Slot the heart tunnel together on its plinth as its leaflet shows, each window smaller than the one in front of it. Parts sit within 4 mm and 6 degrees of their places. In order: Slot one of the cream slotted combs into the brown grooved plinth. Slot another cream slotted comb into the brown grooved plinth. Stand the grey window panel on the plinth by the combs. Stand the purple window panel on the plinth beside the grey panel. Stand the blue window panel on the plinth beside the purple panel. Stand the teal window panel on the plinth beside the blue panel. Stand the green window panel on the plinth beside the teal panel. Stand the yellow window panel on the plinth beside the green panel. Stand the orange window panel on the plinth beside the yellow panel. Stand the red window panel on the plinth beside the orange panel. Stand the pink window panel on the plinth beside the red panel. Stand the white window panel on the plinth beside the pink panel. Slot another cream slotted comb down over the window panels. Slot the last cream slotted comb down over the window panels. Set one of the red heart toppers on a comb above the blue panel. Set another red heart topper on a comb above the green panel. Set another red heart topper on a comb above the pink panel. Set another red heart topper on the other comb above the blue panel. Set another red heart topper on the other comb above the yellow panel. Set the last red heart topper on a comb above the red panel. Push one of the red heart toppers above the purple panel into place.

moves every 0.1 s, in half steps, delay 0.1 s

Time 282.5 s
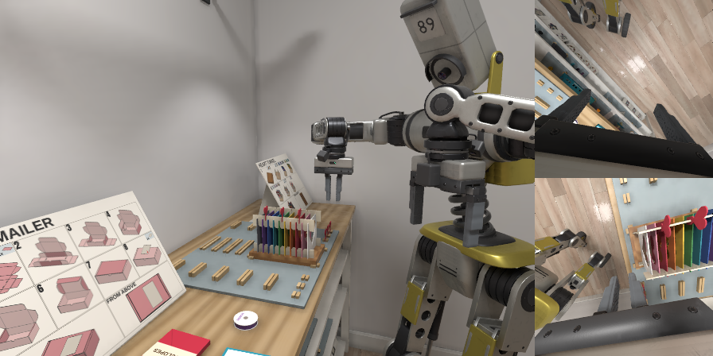C510 R556561493499600500406499535018e561513565 L581551386500600500527500404110e632514336

B476500500
B490500500
hold
hold
hold
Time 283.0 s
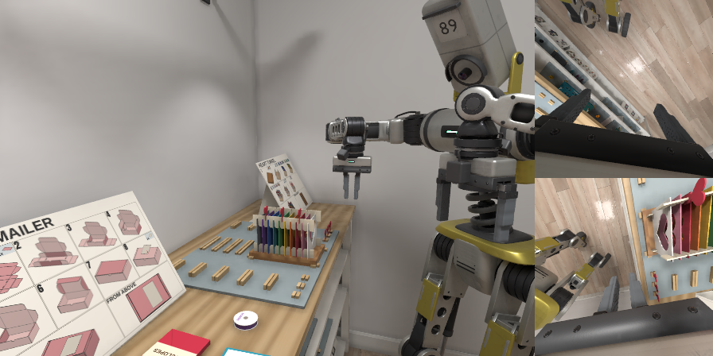C510 R564561495499600500406499535018e567513567 L590551388500600500527500404110e638514338

hold
hold
hold
R497504507497500501500
R494510517
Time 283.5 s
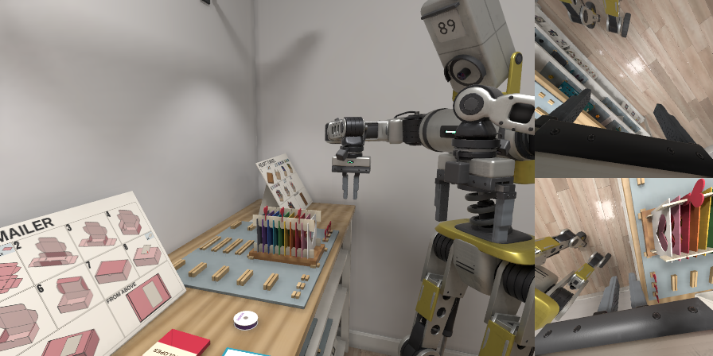C510 R564562495499600499406499535018e567513567 L590551388500600500527500404110e638514338

R492518527495500502500
R490524537492500503500
R486532551489500504500
R482536558487500505500
R481538560487500505500
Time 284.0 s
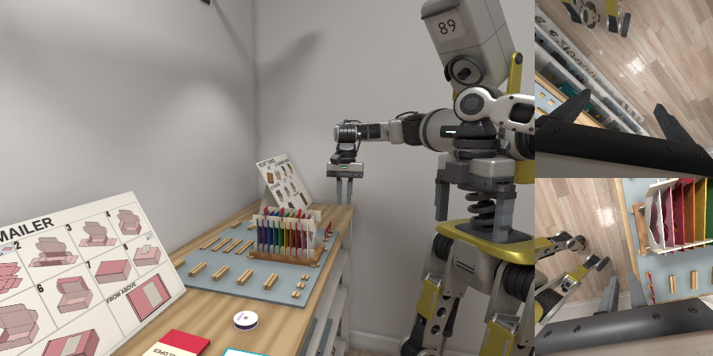C510 R560569507496599490406500535018e584514581 L590551388500600500527500404110e638514338

R480536559487500505500
R479536561487500505500
R481538560487500505500
R481546555487502505500
R479554545491502505500
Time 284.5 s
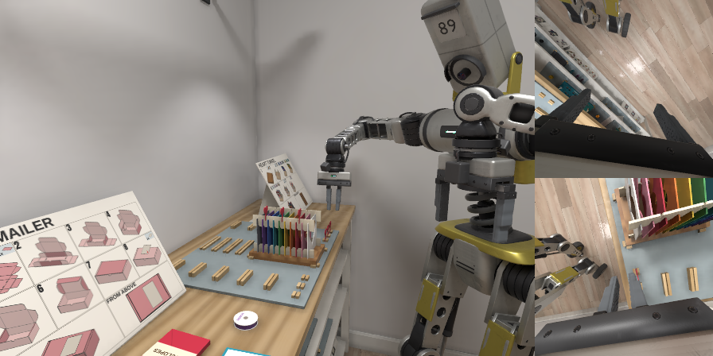C510 R555581523492597478406500535018e604510590 L590551388500600500527500404110e638514338

R480562528495500502500
R484566515
R491562505
R497554501
R500542500
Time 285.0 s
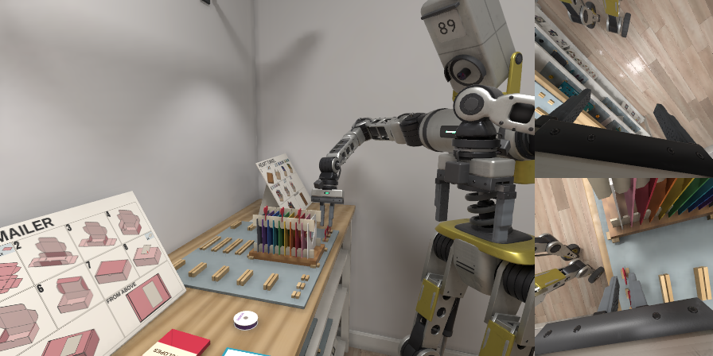C510 R551597528491596475406500535018e600512589 L590551388500600500527500404110e638514338

R500530500
R500518500
R500510500
hold
hold
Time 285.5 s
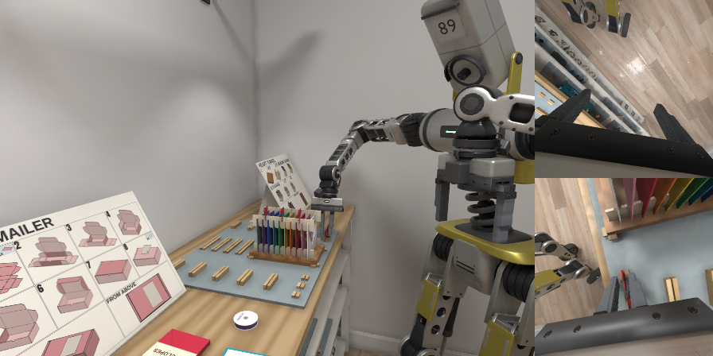C510 R551602528491596475406500535018e598514588 L590551388500600500527500404110e638514338

hold
R500500500500500500482
hold
hold
R500500500
hold
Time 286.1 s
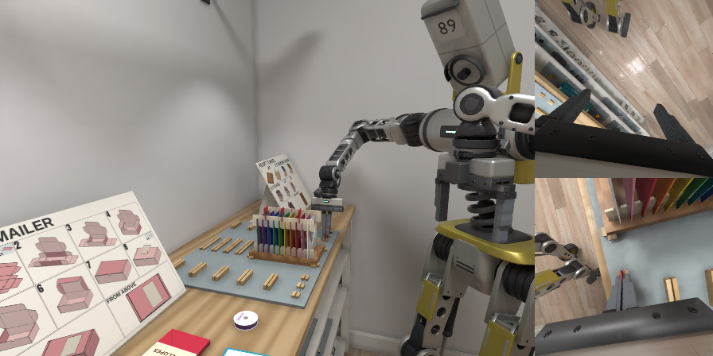C510 R551602528491596475406500535001e598514588 L590551388500600500527500404110e638514338

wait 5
R500496500
R500490500
R500480500
R498470499
R494458499
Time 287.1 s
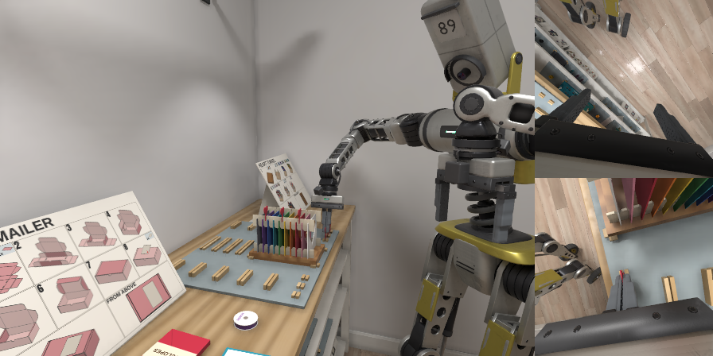C510 R551598528491596475406500535001e600513588 L590551388500600500527500404110e638514338

R489446499
R477440498
R463440499
R454442499
R450444499
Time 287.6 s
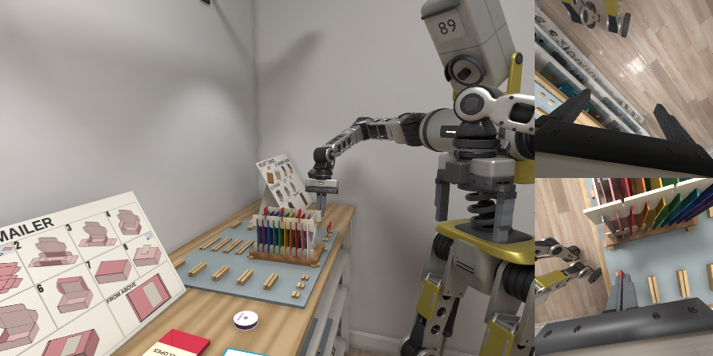C510 R543582527491596475406500535001e599511588 L590551388500600500527500404110e638514338

R451446497
R451446497
R448446498
R448448498
R444454492e457498478
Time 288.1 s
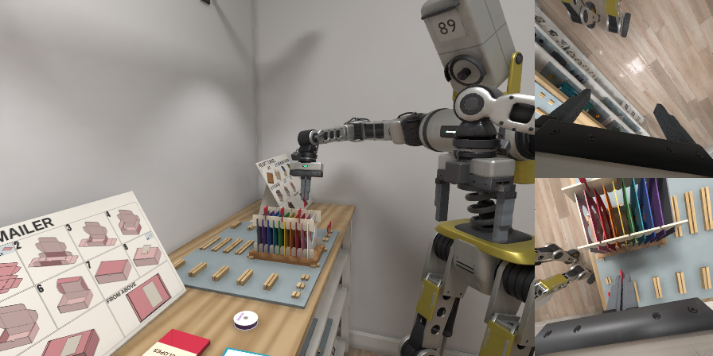C510 R529567527491596475406500535001e591513585 L590551388500600500527500404110e638514338

R436466486 Le500500500
R433486478
R431498473
R441502475
R456506480
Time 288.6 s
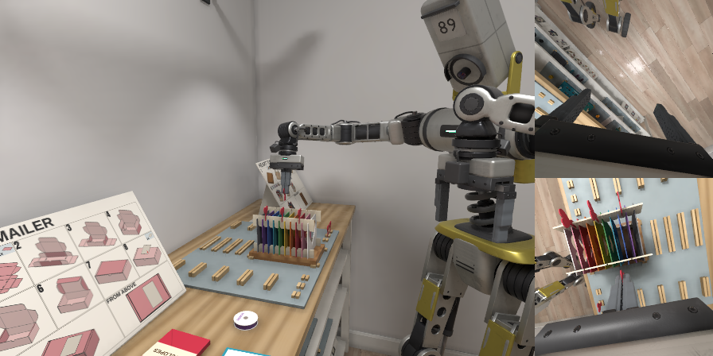C510 R512563521491597475406501535001e576516575 L590551388500600500527500404110e638514338

R472510485
R483516488e487486490
R493516492
R497508497
R500506500
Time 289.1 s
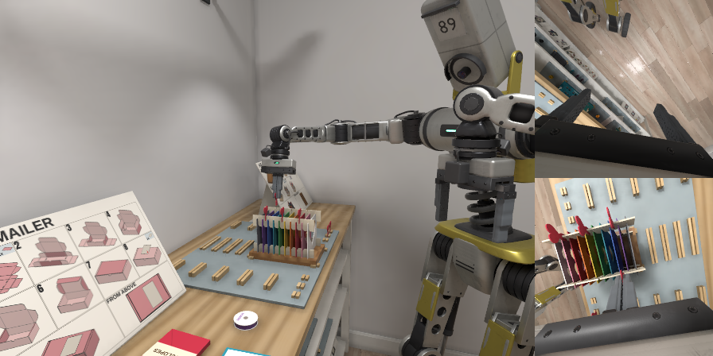C510 R507566518491597475406500535001e572515571 L590551388500600500527500404110e638514338

R500502500
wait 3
R499502497
R500506496499498502500
R500508496
R501508498500500500500
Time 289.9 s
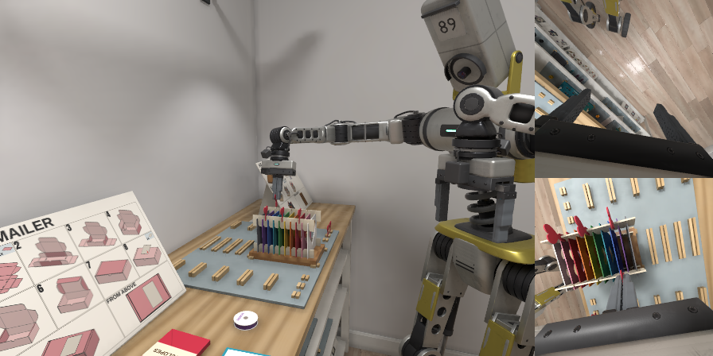C510 R507567517490596475406500534001e572515571 L590551388500600500527500404110e638514338

R500510500
R500510500
R500510500
R500508500
R501508498
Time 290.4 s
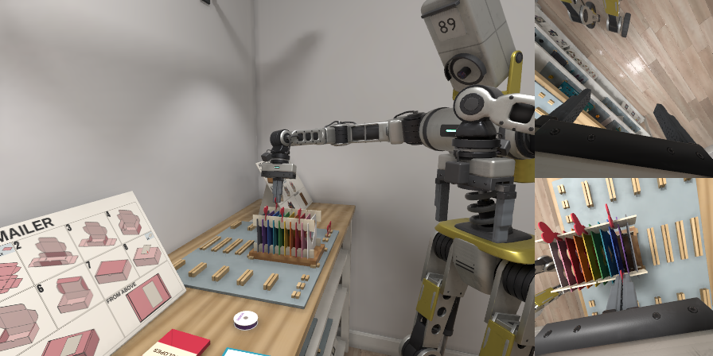C510 R507570517491596475406500535001e572516571 L590551388500600500527500404110e638514338

R501508498
R498506499
R498504499
hold
hold
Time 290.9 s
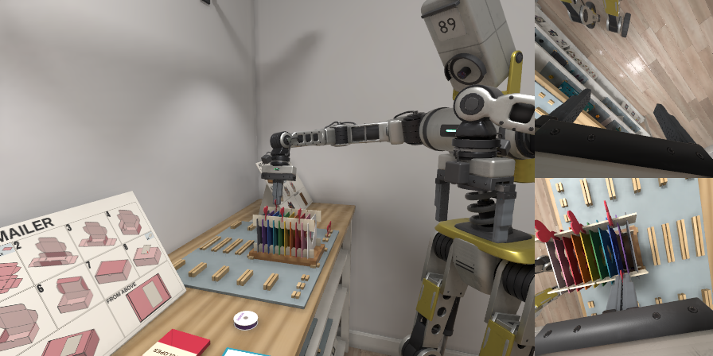C510 R507571517491596475406500535001e572516571 L590551388500600500527500404110e638514338

R501502498500500500517
R500500500
hold
hold
hold
hold
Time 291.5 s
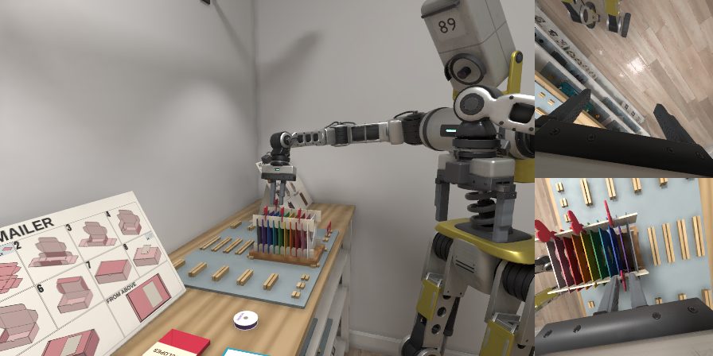C510 R507571517491596475406500535018e572516571 L590551388500600500527500404110e638514338

R500496500
R500488500
R500478500
R502466501
R514464508503500499500
R533472520505500498500
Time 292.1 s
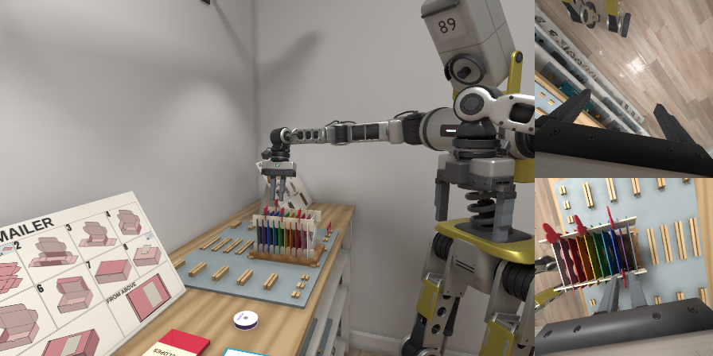C510 R508565517490596475406500535018e573514572 L590551388500600500527500404110e638514338

R551484532508500497500
R564494543511500496500
R569506545511502494500
R572518544510500493500
R570532539506500496500
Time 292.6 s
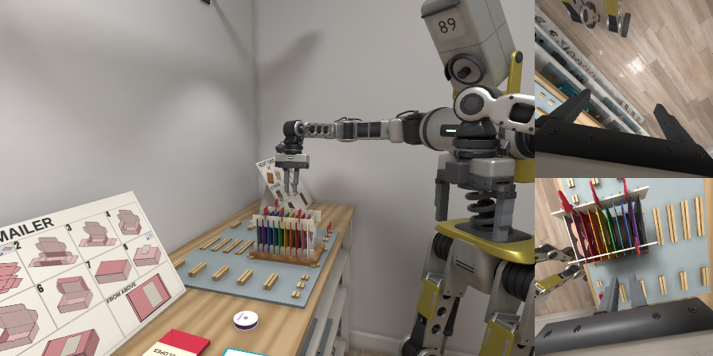C510 R524563527493599484406499535018e585512582 L590551388500600500527500404110e638514338

R566546528503500497500
R562554522
R561558519
R564558518
R566558519e550496516
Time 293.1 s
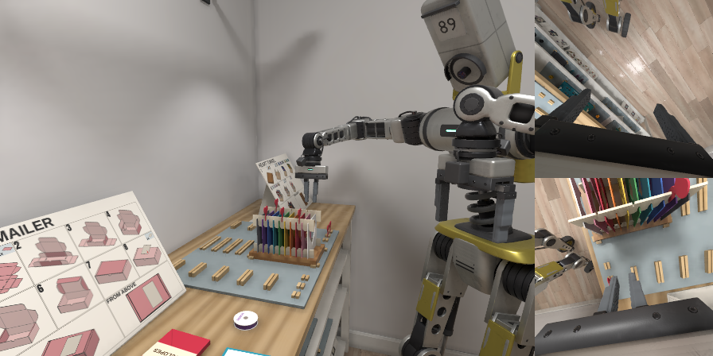C510 R542577535495599487406500535018e600510589 L590551388500600500527500404110e638514338

R561560517
R549564514
R533564511
R515560505
R504550500
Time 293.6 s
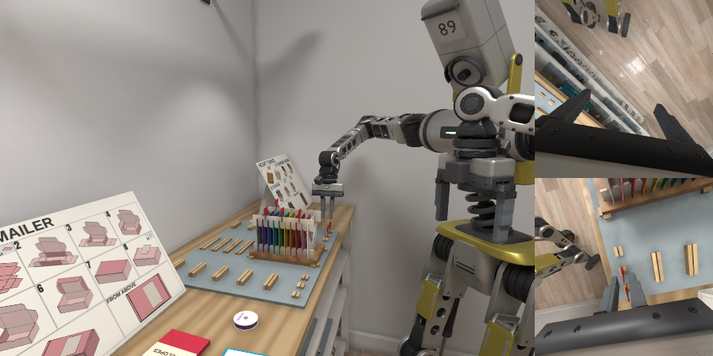C510 R555594539495599486406500535018e605510590 L590551388500600500527500404110e638514338

R501538498
R501526498
R501516498
R500510500
R500504500
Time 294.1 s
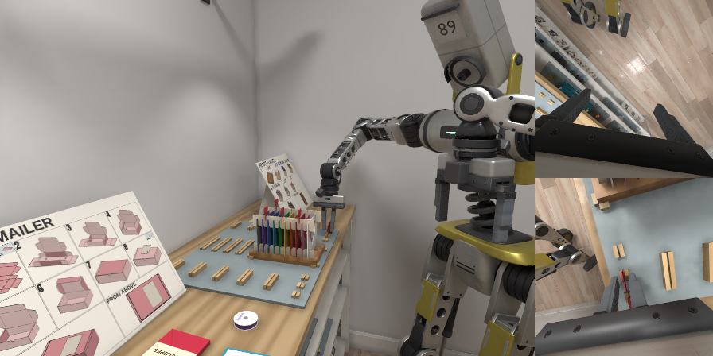C510 R555602538495599486406500535018e602512589 L590551388500600500527500404110e638514338

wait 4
R498500499
hold
hold
hold
R500498500500500500482
hold
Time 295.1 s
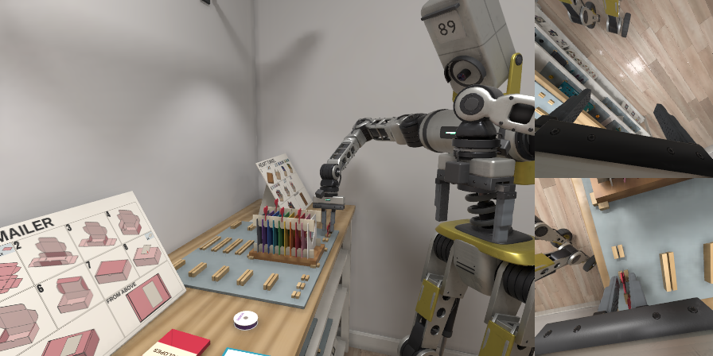C510 R555603538495599487406500535010e602512589 L590551388500600500527500404110e638514338

R500500500
hold
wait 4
R500496500
R500490500
R500482500
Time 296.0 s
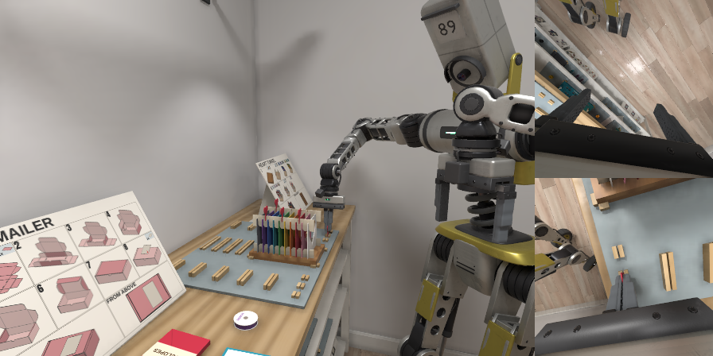C510 R555602538495599487406500535001e602512589 L590551388500600500527500404110e638514338

R500472500
R497460497
R492448494
R481444489
R470444480
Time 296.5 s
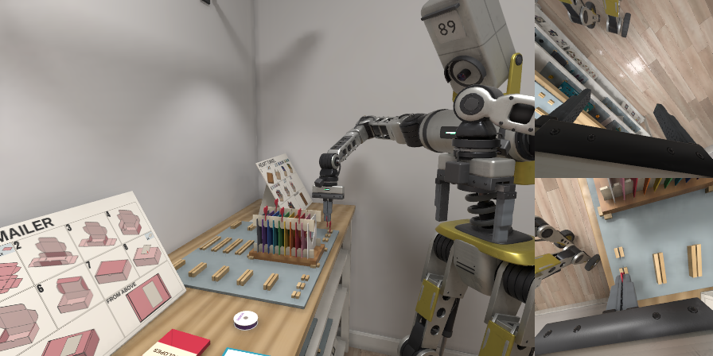C510 R553590537495599487406500535001e605510590 L590551388500600500527500404110e638514338

R462444474
R458444472
R457448474
R459450475e458504485
R458450472
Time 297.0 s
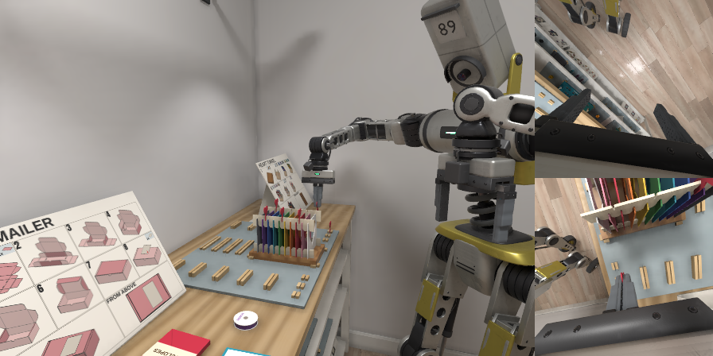C510 R542574530495599487406500535001e596512587 L590551388500600500527500404110e638514338

R457448469
R455452468
R452460465
R450476461
R446492460
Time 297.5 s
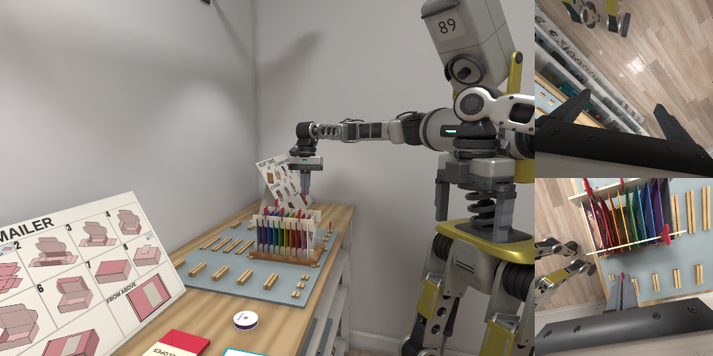C510 R529563520495599486406501535001e581514579 L590551388500600500527500404110e638514338

R451500462
R462504467
R475510478
R486516487
R494516493
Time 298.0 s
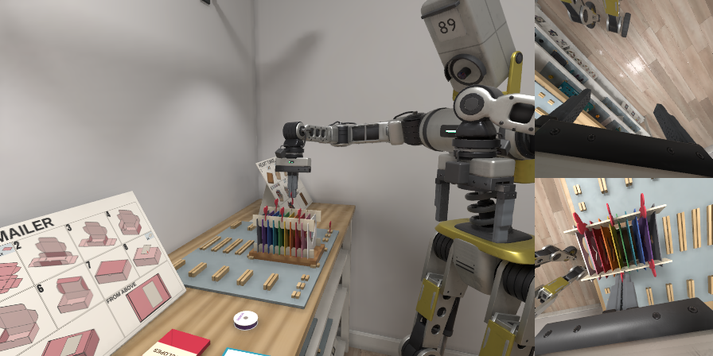C510 R520565512495599487406500535001e572517571 L590551388500600500527500404110e638514338

R498510495
R499506497
hold
hold
hold
hold
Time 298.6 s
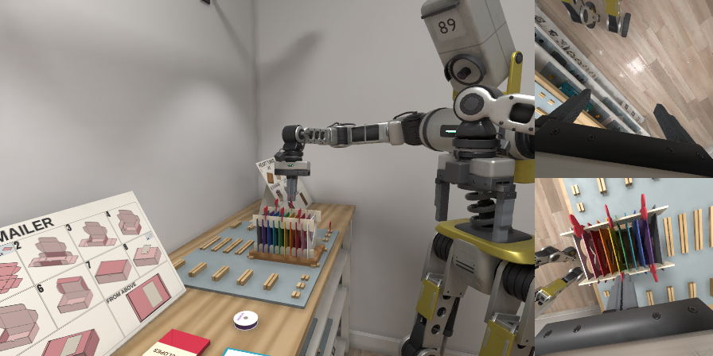C510 R520566512495599487406500535001e572517571 L590551388500600500527500404110e638514338

R501502503
R501504503499500502500
R502508501
R500508500
R500508500
R500510500
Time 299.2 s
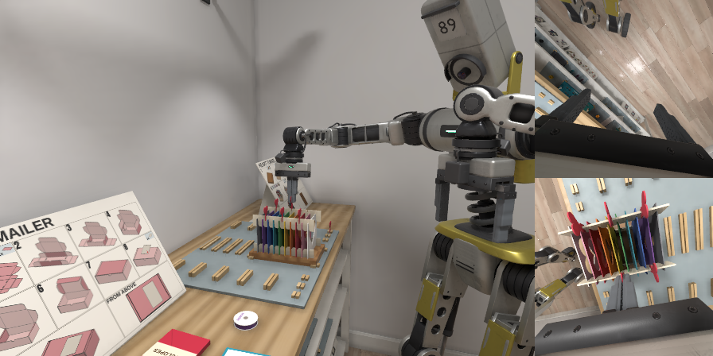C510 R520568512494599486406500535001e572518572 L590551388500600500527500404110e638514338

R500510500
R500510500
R500510500
R502508501
R502506501
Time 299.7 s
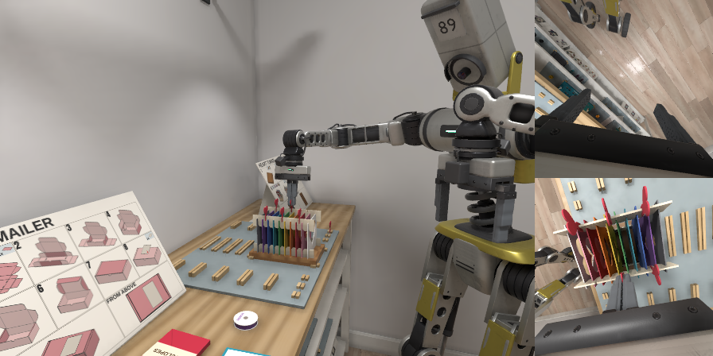C510 R520571512494599486406500535001e573519572 L590551388500600500527500404110e638514338

hold
hold
hold
hold
R499502502503500499517
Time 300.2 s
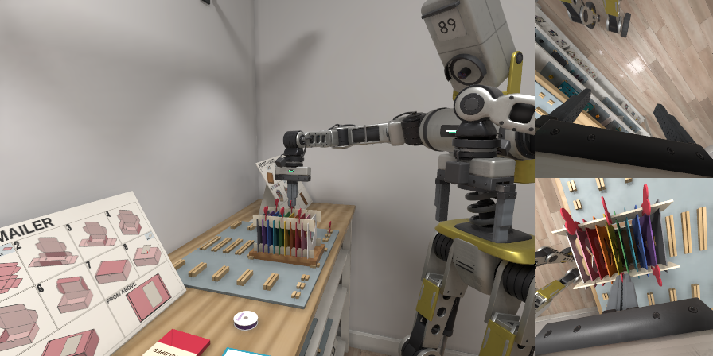C510 R520571512494599486406500535001e573519572 L590551388500600500527500404110e638514338

hold
R500502500500500500500
hold
hold
hold
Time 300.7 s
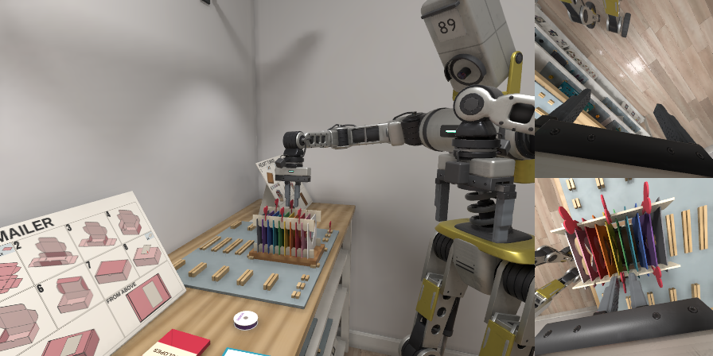C510 R520571512495599487406500535018e573519572 L590551388500600500527500404110e638514338

R500494500
R500488500
R500478500
R500468500
R511466509503500499500
R530472527506500496500
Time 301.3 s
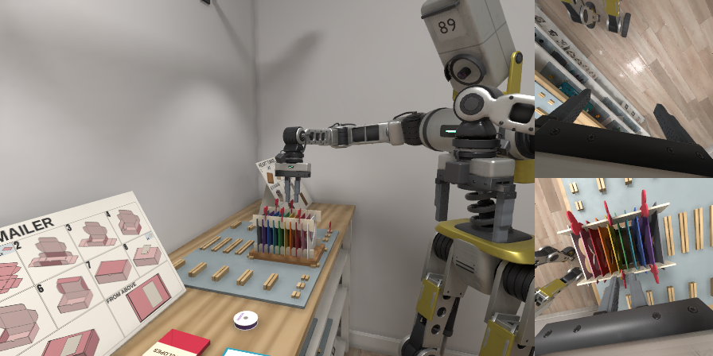C510 R520566512495599487406500535018e573517572 L590551388500600500527500404110e638514338

R546484543511500496500
R556494555513500495500
R560506561511500494500
R560520561511500494500
R556534556509500495500
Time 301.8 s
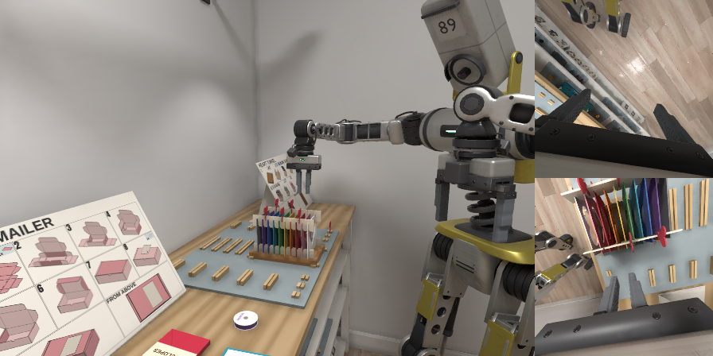C510 R534564526498600497406499535018e585514582 L590551388500600500527500404110e638514338

R552546550
R549552547
R549554547
R550556545
R551558543
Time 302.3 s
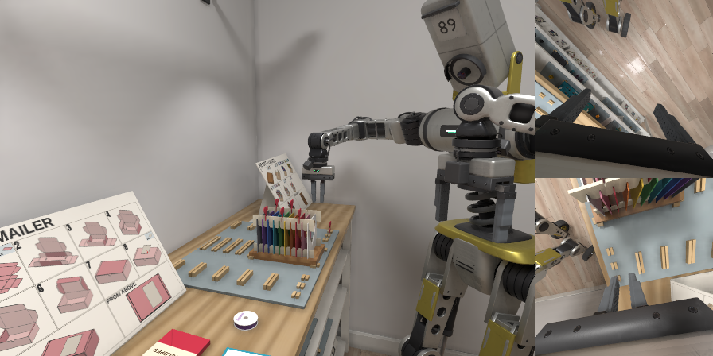C510 R548577540500600500406500535018e602509589 L590551388500600500527500404110e638514338

R546560539
R540564532
R529564522
R517558512
R506550505
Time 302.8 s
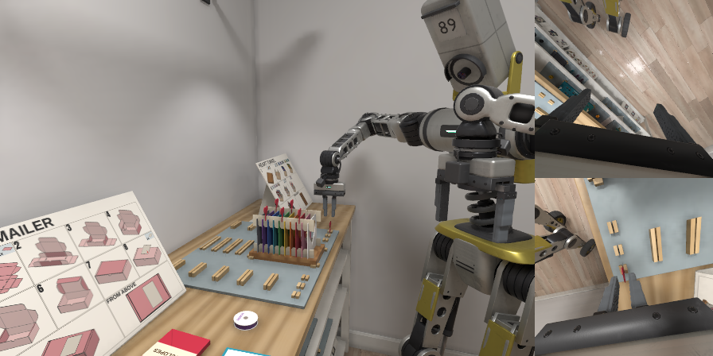C510 R559595549500600500406500535018e607507590 L590551388500600500527500404110e638514338

R501538503
R500526500
R500516500
R500508500
hold
